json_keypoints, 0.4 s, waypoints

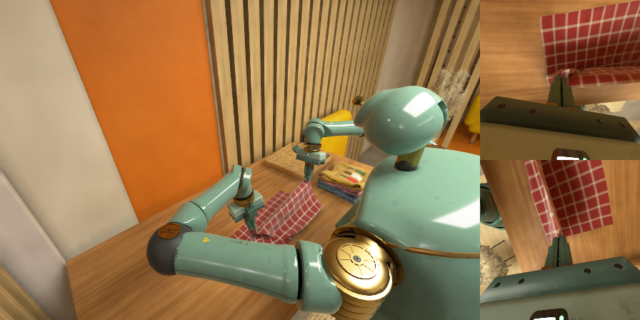R 461 -216 913, -10 24 -96, 99 0 -10, 2. L 450 137 896, -6 -14 -99, -22 -96 15, 2. Base. Camera 38 505 1477, 67 -55 -50, -66 -74 -6
{"right": {"points": [472.8, -245.0, 1029.0, 449.9, -215.8, 914.3, 471.4, -215.8, 912.1]}, "left": {"points": [457.1, 152.9, 1014.6, 448.0, 125.9, 897.5, 452.8, 147.1, 894.3]}, "base": [0.0, 0.0, 0.000]}

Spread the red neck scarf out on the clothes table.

{"right": {"points": [531.6, -247.2, 985.6, 499.1, -216.9, 873.7, 518.7, -217.1, 869.7]}, "left": {"points": [502.0, 154.8, 978.2, 489.0, 128.9, 861.3, 488.4, 148.8, 858.7]}, "base": [0.0, -0.1, 0.000]}
